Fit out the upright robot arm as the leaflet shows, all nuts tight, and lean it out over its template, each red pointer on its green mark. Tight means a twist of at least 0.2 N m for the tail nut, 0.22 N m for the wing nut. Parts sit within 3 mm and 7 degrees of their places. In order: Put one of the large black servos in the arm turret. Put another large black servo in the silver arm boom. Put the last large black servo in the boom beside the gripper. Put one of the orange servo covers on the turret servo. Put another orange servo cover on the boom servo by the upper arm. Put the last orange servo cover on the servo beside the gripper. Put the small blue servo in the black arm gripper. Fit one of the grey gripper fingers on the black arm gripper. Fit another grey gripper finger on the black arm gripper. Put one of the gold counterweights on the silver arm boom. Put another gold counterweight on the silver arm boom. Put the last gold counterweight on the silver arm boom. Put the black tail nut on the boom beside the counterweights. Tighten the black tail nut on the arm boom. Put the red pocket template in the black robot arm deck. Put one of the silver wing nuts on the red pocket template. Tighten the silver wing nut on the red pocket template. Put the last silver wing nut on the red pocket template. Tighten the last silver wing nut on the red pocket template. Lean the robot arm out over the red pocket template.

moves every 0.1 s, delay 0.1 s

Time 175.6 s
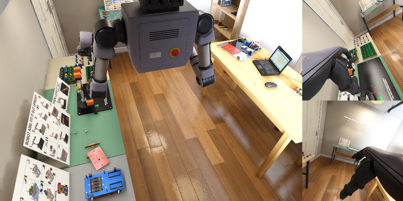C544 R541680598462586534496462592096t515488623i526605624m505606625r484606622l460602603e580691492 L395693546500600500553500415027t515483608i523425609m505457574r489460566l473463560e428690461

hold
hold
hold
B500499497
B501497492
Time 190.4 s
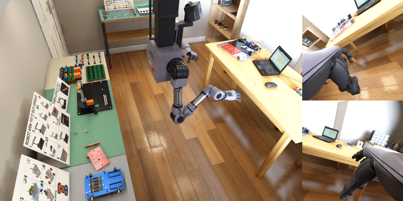C544 R654781547533586538592462505096t515488623i526605624m505606625r484606622l460602603e549791506 L601794692500600500415500447027t515483608i523425609m505457574r489460566l473463560e516791658

R500519500e500519500 L500519500e500519500
R500524500e499522501 L500524500e499522499
R500527500e497522501 L500527500e497522498
R500526500e497521501 L500526500e497522498
R500523500e498521500 L500524500e499522499
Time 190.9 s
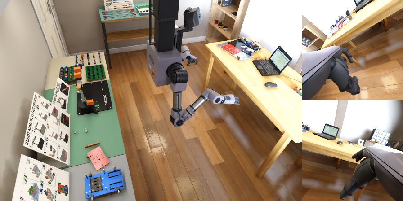C544 R654792547533586538592462505096t515488623i526605624m505606625r484606622l460602603e548801506 L601805692500600500415500447027t515483608i523425609m505457574r489460566l473463560e516801657

R500519500e501520500 L500519500e500520500
R500520500e500521500 L500520500e500521500
R500521500e500521500 L500521500e500521500
R500521500e500521500 L500521500e500521500
R500521500e500520500 L500520500e500520500
